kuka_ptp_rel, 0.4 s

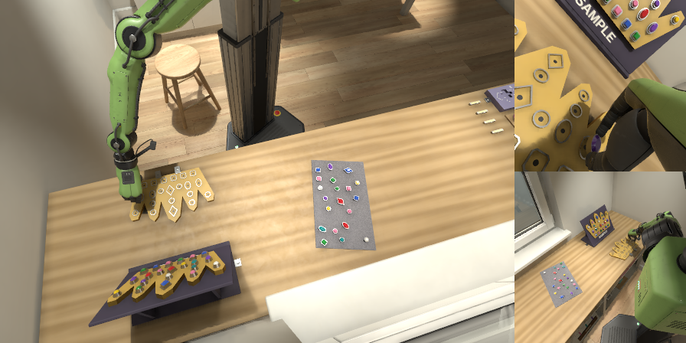R joints -46 61 45 11 77, 78 -743 41, -16 -20 -97, 84 -55 -3, 12, tips 15 27 124, 15 65 125, 7 44 67, -10 42 60. Torso joints 785. Base. Camera 579 -661 882, -29 30 -91, 71 71 0

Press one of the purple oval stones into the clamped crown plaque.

PTP_REL {A1 3.02, A2 -1.94, A3 -1.91, A4 -0.25, A5 -3.29}
GRIP(0.0)
